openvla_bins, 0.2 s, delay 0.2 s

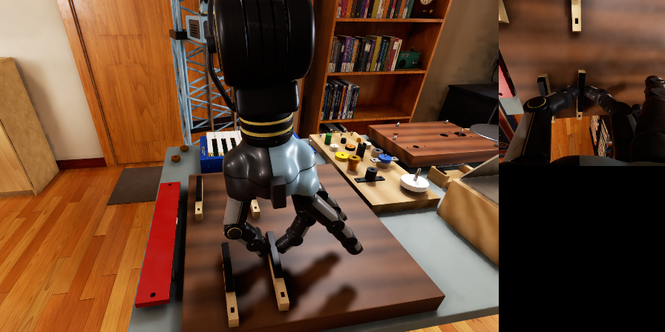R 36 114 396, 9 85 52, 99 -13 5, 5, tips 0 -16 175, 30 114 166, 0 12 177, -30 111 168. Camera 337, 1 -86 -51

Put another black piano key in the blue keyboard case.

126 103 143 128 128 128 0 128 128 128 128 126 129 128 128 128 128 130 127
